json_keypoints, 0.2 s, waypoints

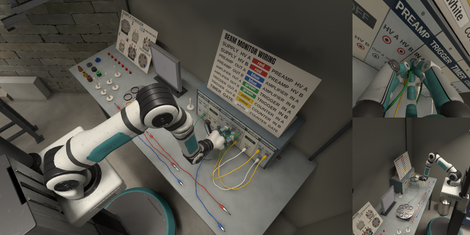R 690 -173 143, 95 -5 -32, -10 -98 -16, 8, tips 0 -11 146, 11 -3 147, 7 10 147, -7 11 147, -12 -4 147. Base. Camera 186 -435 1064, 34 46 -82, 74 -67 -7
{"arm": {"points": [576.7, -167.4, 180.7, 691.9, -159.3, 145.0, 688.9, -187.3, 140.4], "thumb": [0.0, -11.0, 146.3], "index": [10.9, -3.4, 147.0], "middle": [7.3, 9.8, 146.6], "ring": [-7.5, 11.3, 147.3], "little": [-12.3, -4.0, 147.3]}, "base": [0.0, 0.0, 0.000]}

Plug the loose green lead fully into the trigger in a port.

{"arm": {"points": [584.7, -167.3, 181.8, 699.4, -161.1, 144.9, 696.8, -185.7, 141.1], "thumb": [0.0, 5.9, 135.4], "index": [-14.1, 4.6, 129.1], "middle": [-7.6, -10.2, 129.6], "ring": [7.6, -10.7, 129.4], "little": [12.7, 4.1, 129.4]}}
